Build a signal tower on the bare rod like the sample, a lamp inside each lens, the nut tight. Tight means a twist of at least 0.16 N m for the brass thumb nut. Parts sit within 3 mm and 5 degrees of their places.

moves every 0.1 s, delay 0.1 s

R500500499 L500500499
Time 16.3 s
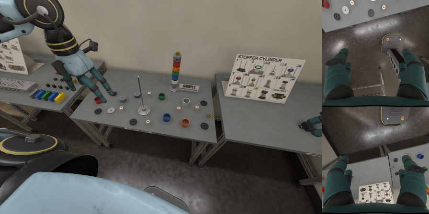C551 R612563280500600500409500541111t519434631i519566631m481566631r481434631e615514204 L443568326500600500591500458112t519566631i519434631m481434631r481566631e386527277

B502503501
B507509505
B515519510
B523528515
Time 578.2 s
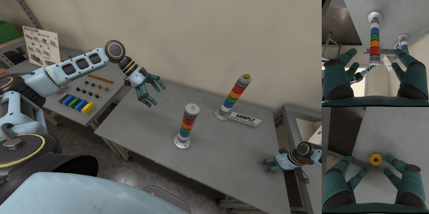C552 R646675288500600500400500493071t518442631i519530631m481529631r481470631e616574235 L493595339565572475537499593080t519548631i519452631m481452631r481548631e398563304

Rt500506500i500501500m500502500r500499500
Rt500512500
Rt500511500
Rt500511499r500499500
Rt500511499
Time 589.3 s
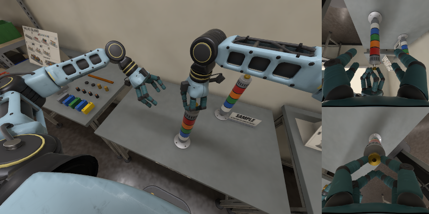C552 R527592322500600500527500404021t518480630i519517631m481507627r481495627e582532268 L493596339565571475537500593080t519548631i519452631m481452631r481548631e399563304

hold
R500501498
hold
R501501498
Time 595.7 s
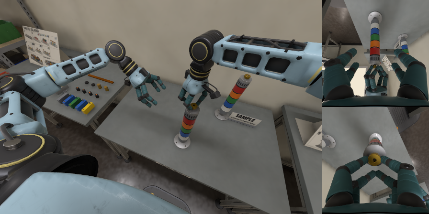C551 R529590330501600500412501453020t518480630i519517630m481507627r481495627e578526271 L494591342565571474538499593080t519548631i519452631m481452631r481548631e400559308

R505500501500524500500i499479491e498495499
R504500500501517500500i499479491
Ri499479491
Ri499479491
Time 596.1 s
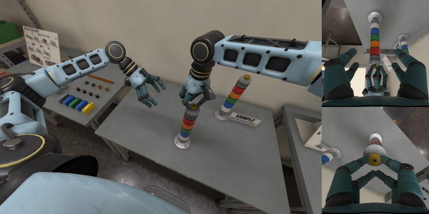C551 R530590330501600500404501474020t518480630i519517630m481507627r481495627e578525271 L494592342565571474538499593080t519548631i519452631m481452631r481548631e400559308

Ri499479491
Ri498479491
Ri498479491
Ri498479491
Ri498479491
Ri498479491
Ri498479491
Rt501512497i498479491
R502500499500501500500i498479491
R502500499500505500500i498479491
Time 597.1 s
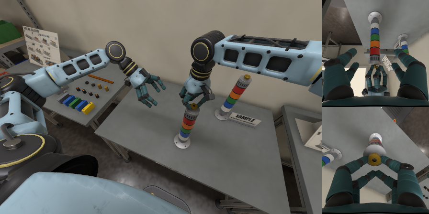C551 R531590330501600501403501474020t519480631i519517631m481507627r481495627e578524271 L494592342565571474538499593080t519548631i519452631m481452631r481548631e400559308

R503500499500510500500i498479491
R504500500500517500500i498479491
R505500500500521500500i498479491
R505500499500524500500i499479491
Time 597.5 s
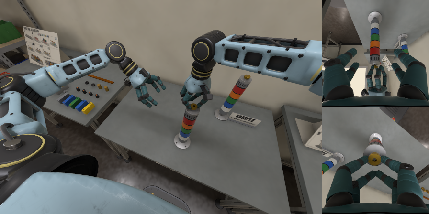C551 R531590331501600500400501490020t519480631i519517631m481507627r481495627e578524271 L494592342565571474538499593080t519548631i519452631m481452631r481548631e400559308

R506500499500525500500i499479491e499496498
R506500499500525500500i499479491e499495498
R506500498501525500500i499479491e499495498
R506500498501525500500e499497498
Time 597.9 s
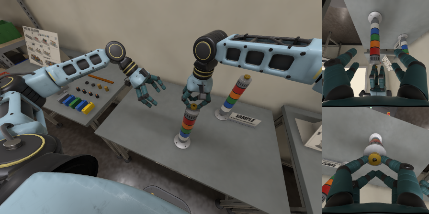C551 R532590331501600500402501519020t519480631i519517631m481507627r481495627e578523270 L494592342565571474538499593080t519548631i519452631m481452631r481548631e400559308

R506500498500525500500e500497498
R506500498500525500500e499497499
R505500497500525500500e499497499
R505500497500525500500e499497498
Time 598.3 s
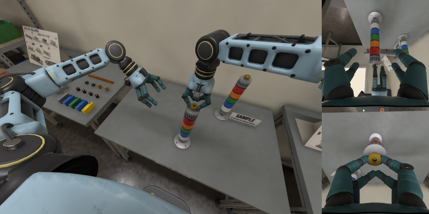C551 R534590330501600500411501546020t519480631i519517631m481507627r481495627e578521269 L495592342565571474538499593080t519548631i519452631m481452631r481548631e400559308

R505500497500525500500e499497498
R505500497500525500500e499496498
R505500497501525500500
R504500496500525500500
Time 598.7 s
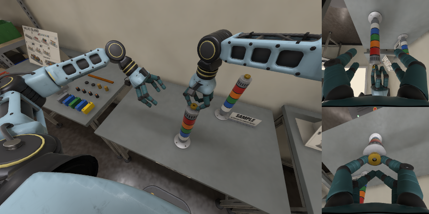C551 R535590330501600500428501570021t519480631i519517631m481507627r481495627e578519268 L494591342565571474538499593080t519548631i519452631m481452631r481548631e400559308

R504500496500525500500
R504500496500525500500
R504500496500525500500
R503500495500525500500e498493498
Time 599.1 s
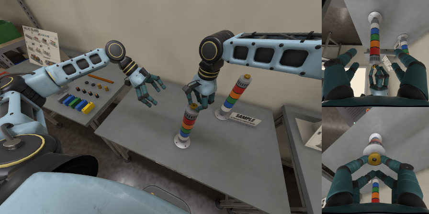C551 R536590329500600499451501587021t519480631i519517631m481507627r481495627e578518267 L494591342565571474538499593080t519548631i519452631m481452631r481548631e400559308

R503500495500525500500e497493497
R503500495500524500500e497492497
R503500495500525500500
R502500495500525500500
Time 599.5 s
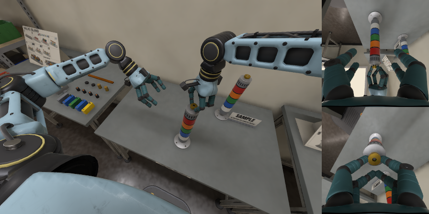C551 R536590328500600499478501598021t519480631i519517631m481507627r481495627e578515266 L494591342565571474538499593080t519548631i519452631m481452631r481548631e400559308

R502500495500525500500
R502500495500525500500
R501500495500525499500
R500500495500525499500
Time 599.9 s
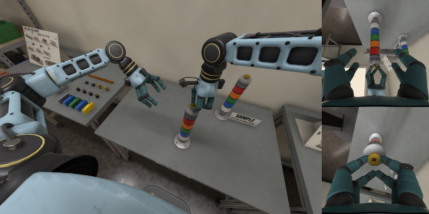C551 R536590327500600499503501600020t519479631i519516631m481507627r481495627e577514265 L494592342565571474538499593080t519548631i519452631m481452631r481548631e400559308

R500500495501525500500e501500499
R500500495501525500500
R500501495501525500500
R500500495500525500500
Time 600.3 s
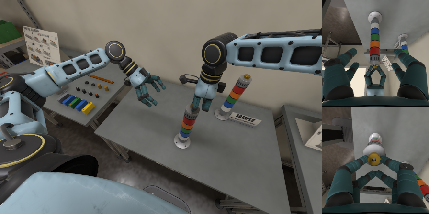C551 R536590325500600500535500594020t519479631i519516630m481507627r481495627e577513264 L494591342565571474538499593080t519548631i519452631m481452631r481548631e400559308

R500501495500525500500e502501500
R500501495500525500500e503501501
R499500495500525500500e501500500
R499500495500525500500e497497499
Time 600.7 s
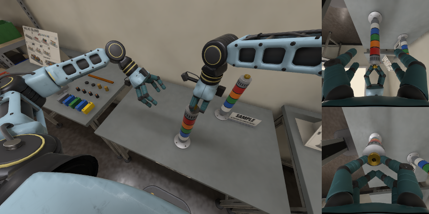C551 R536590324500600500560500580020t519479631i519516630m481507627r481495627e578512264 L494591342565571474538499593080t519548631i519452631m481452631r481548631e400559308

R498500495500525500500t499513495i501481491
R498500495500525500500i501481491e499499500
R498500495500525500500i501480491e501502501
R498500496500525500500t500513496i501480492
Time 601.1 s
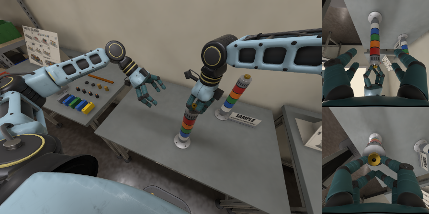C551 R535590323500600499578501562020t518479631i519516630m481507627r481495627e577511263 L494591342565571474538500593080t519548631i519452631m481452631r481548631e400559308

R498500496500525500500
R498500496500525500500
R498500496500525500500e499501502
R497500497500525500500e500502502
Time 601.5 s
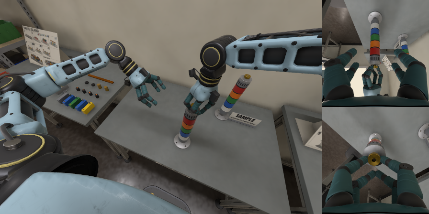C552 R533594320500600500594501535020t518479631i519516631m481507627r481495627e577515261 L493596339565571475537499593080t519548631i519452631m481452631r481548631e399563304

R497500497500525500500
R497500497500525500500
R497500497500525500500
R497500497500525500500
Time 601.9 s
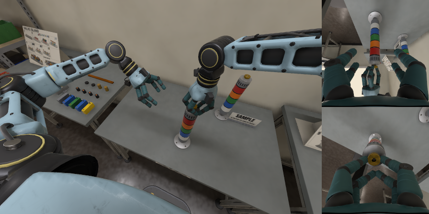C552 R532595319500600500600501507020t518479631i519516631m481507627r481495627e576515261 L493596339565571475537499593080t519548631i519452631m481452631r481548631e399563304

R497500498500525500500e499502502
R497500498500525500500
R498500499500521500500
R499500498500514500500
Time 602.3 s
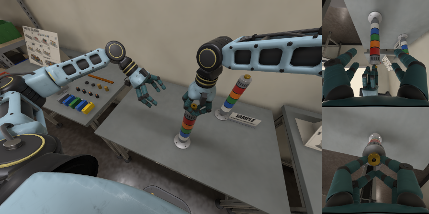C552 R531595319500600500598500479020t518479631i519516631m481507627r481495627e576515261 L493596339565571475537499593080t519548631i519452631m481452631r481548631e399563304

hold
hold
hold
hold
Rt500507498i500489496m500495498r500505498
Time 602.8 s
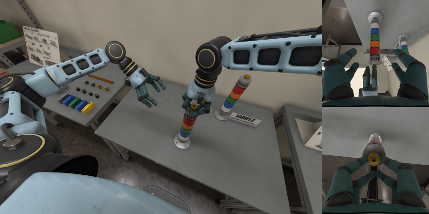C552 R530595319500600500596500473022t518478631i519516631m481507628r481494627e575514261 L493596339565571475537500593080t519548631i519452631m481452631r481548631e399563304

Rt500501500i500499500m500499500r500501500
Rt500498500i500502500m500502500r500498500
Rt500497500i500504500m500504500r500496500
Rt500492500i500511500m500514502r500485502
R501500499t500489500i500512500m500518503r500481503
Rt500493500m500516503r500483503
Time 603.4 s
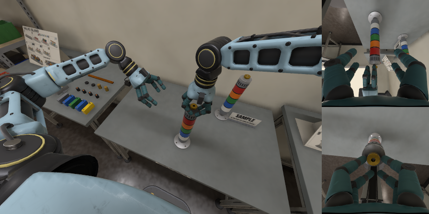C552 R530595319500600500596500473039t518470631i519525631m481518629r481483629e575514261 L493596339565571475537500593080t519548631i519452631m481452631r481548631e399563304

Rt501500500m500511502r500488502
Rt500503500
Rm500504500
Rt500501500r500498500
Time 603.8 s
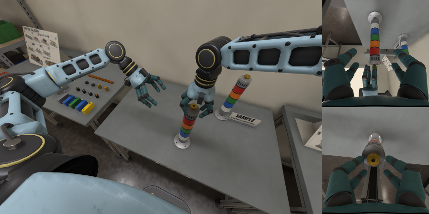C552 R530595319500600500596500473043t518470631i519530631m481529631r481471631e575515261 L493596339565571475537500593080t519548631i519452631m481452631r481548631e399563304

hold
R501499498500498500500r500499500
R501499499500493500500
R502499499500485500500
R504499499500475500500
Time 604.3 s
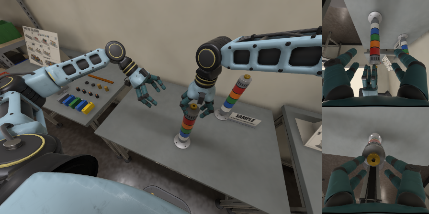C552 R531595319500600500598500480044t519470631i519530631m481530631r481471631e576515262 L493596339565571475537499593080t519548631i519452631m481452631r481548631e399563304

R506499499500464500500
R507499500500453500500e511511503
R508500501500445500500e511513503
R508499503500441501500e510514504
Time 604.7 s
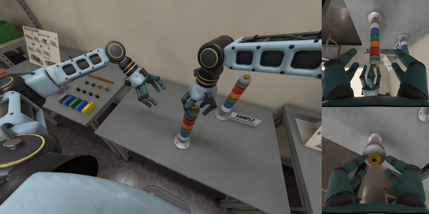C552 R532594320500600499598500519044t519470631i519530631m481530631r481470631e578518262 L493596339565571475537499593080t519548631i519452631m481452631r481548631e399563304

R508499504500439501500e510515505
R507498505500438500500e508515505
R506499506501438500500e506515506
R504500506500438500500e504516507
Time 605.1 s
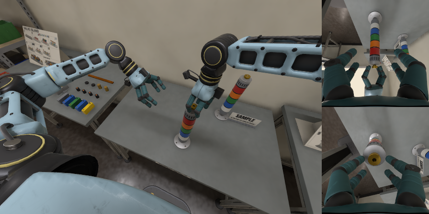C552 R534594322500600499555501583044t519470631i519530631m481530631r481470631e582523264 L493596339565571475537500593080t519548631i519452631m481452631r481548631e399563304

R503500508500439500500e502516507
R502500508500439500500e500515508
R501500508500438500500e499515507
R499500508500438500500e497513507
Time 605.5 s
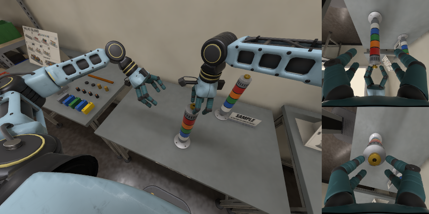C552 R535594325501600499488501599044t519470631i519530631m481530631r481470631e583528266 L493596339565571475537499593080t519548631i519452631m481452631r481548631e399563304

R497499507500438500500e496513507
R495500506500438500500e495512507
R493499505501438500500e494511507
R492500504500438500500e494510507
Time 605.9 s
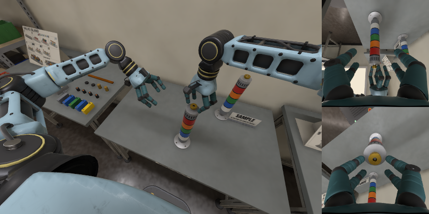C552 R534594327501600499425501567044t519470631i519530631m481530631r481470631e581532268 L493596339565571475537499593080t519548631i519452631m481452631r481548631e399563304

R492499503500439500500e494509506
R491500501500439500500e494509506
R491500500500439500500e495509504
R491499498500438501500e496508504
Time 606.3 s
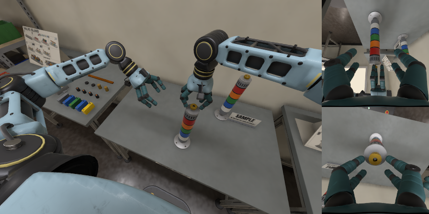C552 R531595328501600500400501502044t519470631i519530631m481530631r481470631e580535270 L493596339565571475537500593080t519548631i519452631m481452631r481548631e399563304

R491499497500438501500e497507503
R492499495500438500500e499506502
R493499493501438500500e500506502
R494500492501438500500e501506501
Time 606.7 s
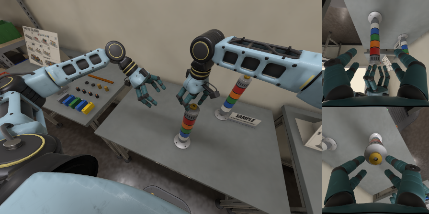C552 R528594327501600500423500436044t519470631i519530631m481530631r481470631e580536271 L493596339565571475537499593080t519548631i519452631m481452631r481548631e399563304

R495500491500439500500e502506500
R496500490500439500500e503506500
R498499490500442500500e505506500
R499499490500448500500e506505499
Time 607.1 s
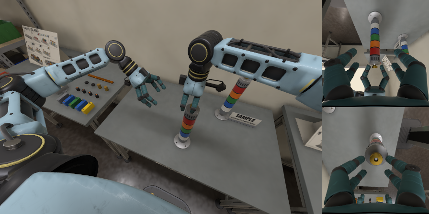C552 R527594325500600501474501403044t519470631i519530631m481530631r481470631e580537270 L493595339565571475537500593080t519548631i519452631m481452631r481548631e399563304

R501500491500458500500e505504499
R501500493500470500500
R501499495500481500500
R501499496500490500500
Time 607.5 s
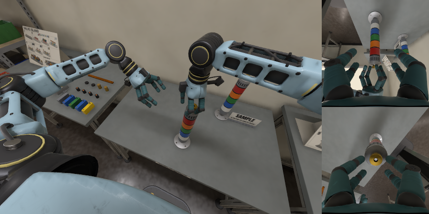C552 R526594323500600501523501403044t519470631i519530631m481530631r481470631e582539270 L493596339565571475537500593080t519548631i519452631m481452631r481548631e399563304

hold
hold
hold
Rt500505500i500496500m500495500r500504500
Rt500512500i500488500m500488500r500512500
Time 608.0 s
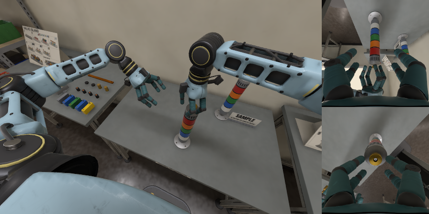C552 R527594323500600501527501404044t519470631i519530631m481530631r481470631e583539270 L493596339565571475537499593080t519548631i519452631m481452631r481548631e399563304

Rt500512500m500488500
Rt500511500i500488500m500488500r500512500
Rt500503499i500495499m500495499r500505499
Rt500507496i500488495m500491496r500509496
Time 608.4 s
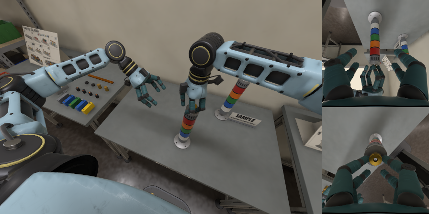C552 R527594323500600501526500404023t519481632i519521632m481517631r481483631e583539270 L493596339565571475537500593080t519548631i519452631m481452631r481548631e399563304

Rt500512495i500481492m500486493r500514493
Rt500512495m500487494r500513494
Rt500513495i500480492m500490496r500510496
hold
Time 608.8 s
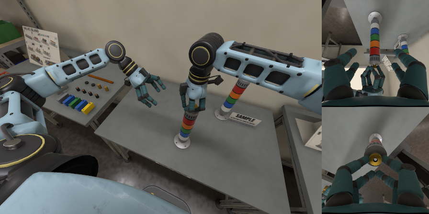C552 R527594323500600500526500404022t519481630i519520631m481506626r481494626e583539270 L493596339565571475537500593080t519548631i519452631m481452631r481548631e399563304

Rt500513496m500495498r500505498
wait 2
R500499499500504500500
R500499500500508500500
R500500501500515500500
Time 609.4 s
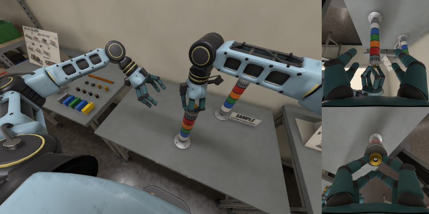C552 R527594323500600500523500403021t519482631i519520631m481506626r481494626e583539270 L493596339565571475537500593080t519548631i519452631m481452631r481548631e399563304

R500500502500522500500
R500500503500530500500
R501500504500536500500e495496501
R502500505501540500500
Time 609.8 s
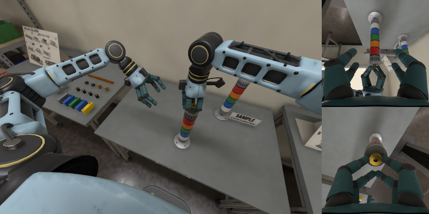C552 R526594324500600500493500400021t519482631i519520631m481506626r481494626e581539270 L493596339565571475537499593080t519548631i519452631m481452631r481548631e399563304

R502499505501541500500
R503499504501541500500
R504500504500541500500
R504500504500541500500e496496500
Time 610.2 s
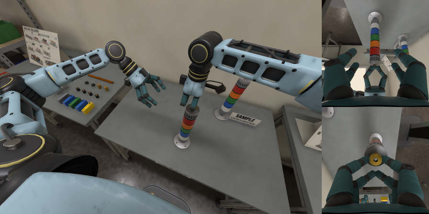C552 R527594326500600501448501415021t519482631i519520631m481506626r481494626e580538271 L493596339565571475537500593080t519548631i519452631m481452631r481548631e399563304

R505499504500542500500e496495500
R506499503500541500500e497495500
R506499503501541500500e499496500
R507499502501541500500e499497499
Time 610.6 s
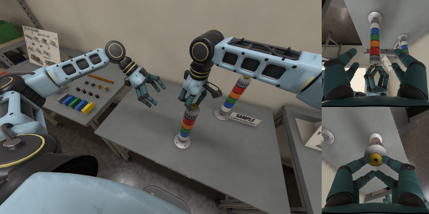C552 R529594328500600500415500448021t519482630i519520631m481506626r481494626e580536271 L493596339565571475537499593080t519548631i519452631m481452631r481548631e399563304

R507499501501542500500e500497499
R507499500500542500500e500497499
R507499499500541500500e501496499
R507499498500541500500e501495498
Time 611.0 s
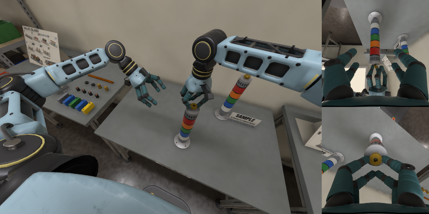C552 R531594328501600500400501493021t519482631i519520631m481506626r481494626e580535270 L493595339565571475537499593080t519548631i519452631m481452631r481548631e399563304

R507499498500541500500e501495498
R507499497500542500500e502495498
R507499496500542500500e502495498
R506499495500541500500e502495497
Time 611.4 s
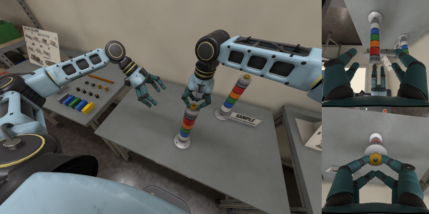C552 R533594328501600500408501540021t519482631i519520631m481506626r481494626e581533269 L493596339565571475537499593080t519548631i519452631m481452631r481548631e399563304

R506499495500541500500e502495497
R506499494500541500500e503495496
R506499494500542500500e503494496
R505499493500542500500e503494496
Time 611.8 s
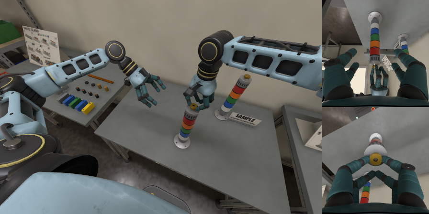C552 R534594327501600500432501574021t519482631i519520631m481506626r481494626e582531268 L493596339565571475537500593080t519548631i519452631m481452631r481548631e399563304

R504499493500541500500e502493496
R503499492500541500500e501493496
R502499492500541500500e501492496
R502499492500542500500e500493497
